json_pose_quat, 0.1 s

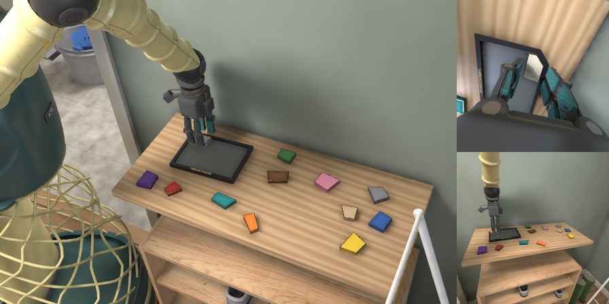R 577 57 45, 0 0 -100, 40 91 0, 46. Base. Camera 840 -1040 1076, -12 70 -71, 99 8 -10
{"arm": {"position": [0.577, 0.057, 0.045], "rotation": [0.000, 0.207, 0.978, 0.002], "gripper": 0.046}, "base": [0.000, 0.000, 0.000]}

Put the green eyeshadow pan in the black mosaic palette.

{"arm": {"position": [0.592, 0.048, 0.060], "rotation": [0.000, 0.275, 0.962, 0.002], "gripper": 0.051}}
